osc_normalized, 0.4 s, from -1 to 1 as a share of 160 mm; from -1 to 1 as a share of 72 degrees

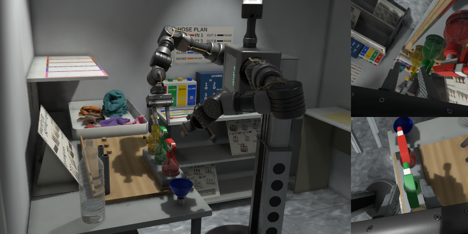R 462 190 246, -13 48 -87, 97 26 0, 42. L 359 285 233, 21 -79 -58, 88 41 -24, 36. Base. Camera 511 1618 695, -7 -96 -29, -100 7 2

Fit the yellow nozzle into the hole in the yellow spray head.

[0.003, -0.012, 0.066, 0.000, 0.000, 0.000, 0.23, -0.206, -0.074, -0.132, -0.140, 0.119, 0.114, 0.34, 0.000, 0.000, 0.000]
